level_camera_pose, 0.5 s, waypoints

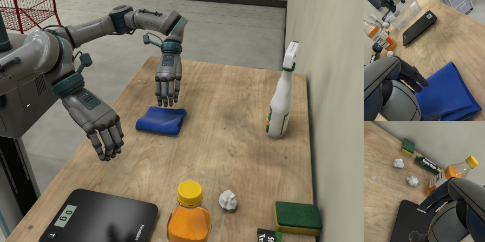R -162 481 580, 0 100 0, 85 0 -52, 40, tips 15 20 122, 21 75 123, 4 75 123, -12 75 120, -28 78 107. L -54 571 921, 0 100 -5, 14 5 99, 46, tips 15 -17 122, 21 -78 123, 4 -78 123, -13 -79 120, -27 -80 107. Camera 1529, 0 58 81, 100 0 0
R459620395500600500585500448040t500500500i500500500m500500500r500500500l500500500 L486643480500600495514505599046t500500500i500500500m500500500r500500500l500500500

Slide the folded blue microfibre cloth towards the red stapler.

Ri500501500m500501500 L486644480501600501513499599046t500501500r499500500
